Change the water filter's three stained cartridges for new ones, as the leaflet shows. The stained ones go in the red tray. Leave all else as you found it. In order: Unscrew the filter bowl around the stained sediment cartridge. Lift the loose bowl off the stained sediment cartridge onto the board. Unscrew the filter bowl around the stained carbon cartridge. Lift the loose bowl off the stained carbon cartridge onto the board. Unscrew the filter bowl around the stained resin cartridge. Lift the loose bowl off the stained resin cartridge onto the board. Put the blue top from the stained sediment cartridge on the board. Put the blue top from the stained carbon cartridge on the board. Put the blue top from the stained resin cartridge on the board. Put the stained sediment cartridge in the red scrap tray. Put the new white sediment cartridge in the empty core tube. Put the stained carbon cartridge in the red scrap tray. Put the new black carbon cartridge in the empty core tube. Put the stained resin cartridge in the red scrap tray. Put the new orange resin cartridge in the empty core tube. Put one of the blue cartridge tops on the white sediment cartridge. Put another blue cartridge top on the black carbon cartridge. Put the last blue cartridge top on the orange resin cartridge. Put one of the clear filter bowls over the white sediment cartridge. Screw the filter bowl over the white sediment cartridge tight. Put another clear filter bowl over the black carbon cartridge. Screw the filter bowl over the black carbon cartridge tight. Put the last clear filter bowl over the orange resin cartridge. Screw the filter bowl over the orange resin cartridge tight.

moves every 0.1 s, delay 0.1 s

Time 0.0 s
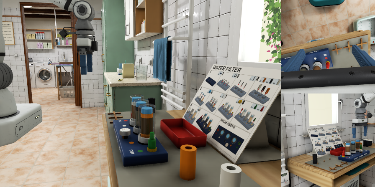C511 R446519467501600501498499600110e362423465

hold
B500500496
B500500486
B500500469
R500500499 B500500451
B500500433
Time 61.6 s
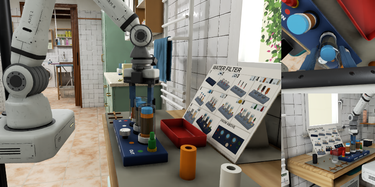C511 R502545428500600498593499464051e431427433

R500499500501448500500
R500499500501448500500
R500499500501448500500
R501499499500448500500
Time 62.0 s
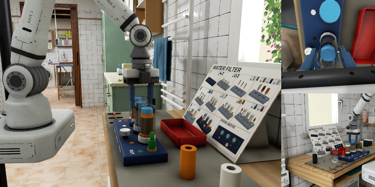C511 R502545429501600499592499539051e431427433

R501499499500448500500
R500499499500448500500
R500499499500448500500
R500499499500448500500
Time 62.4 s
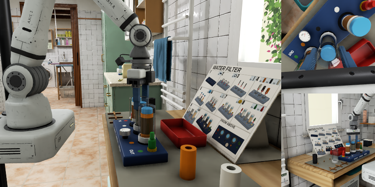C511 R501545429501600500530499595051e431427433

R500498500500448500500
R500498500500448500500
R500497500500448500500
R500497500500448500500
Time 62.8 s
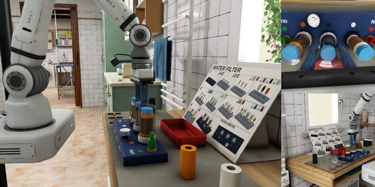C511 R500545429501600501464499593051e431427433

R500497500500449500500
R501497500500449500500
R501497501500448500500
R500497501500448500500
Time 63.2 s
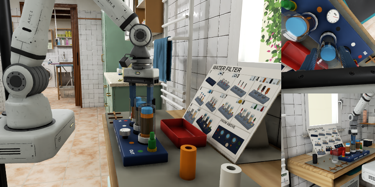C511 R500545428500600501406499534051e431427433

R500497501500451500500
R500496501500469500500
R500497500
hold
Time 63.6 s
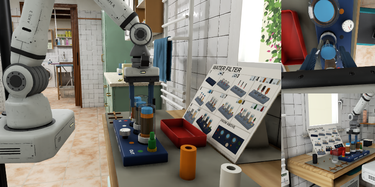C511 R501544427499600501402499480051e430427433

R499500500500500500500
R499500500
hold
hold
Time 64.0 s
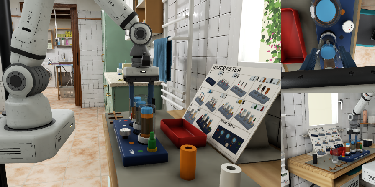C511 R501544427499600501402499478051e430427433

hold
R501485499
R501470499
R499459499
R498456500
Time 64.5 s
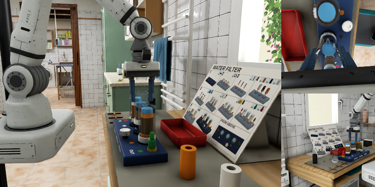C511 R501535427499600501402499478051e424425434

R498459500
R499466500
R500481500
R500493500
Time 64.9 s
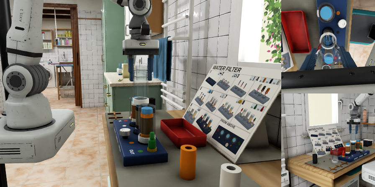C511 R500521427499600501402499478051e417424434

hold
hold
R499491509500503500500
R498483520500506500500
